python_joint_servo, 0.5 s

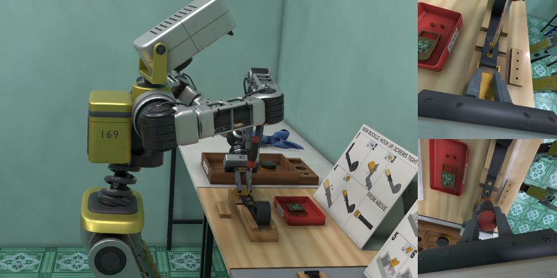R joints 98 -15 -86 70 -83 95 -35, 371 158 1021, 0 0 -100, -87 -50 0, 28. L joints 81 72 -115 103 -38 45 -97, 370 219 853, 1 -77 -64, -100 -1 0, 22. Torso joints 409. Base. Camera -74 -1634 1528, 16 95 -26, 99 -15 6
right.servo_j([1.711, -0.264, -1.498, 1.218, -1.455, 1.655, -0.603])
right.gripper.move(0.028)
left.servo_j([1.419, 1.265, -1.999, 1.798, -0.661, 0.784, -1.689])
left.gripper.move(0.022)
torso.move(0.409)
base.move(0.000, 0.000, 0.000)

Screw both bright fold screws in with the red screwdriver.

right.servo_j([1.690, -0.266, -1.476, 1.217, -1.487, 1.670, -1.772])
right.gripper.move(0.018)
left.servo_j([1.418, 1.261, -2.001, 1.796, -0.664, 0.782, -1.688])
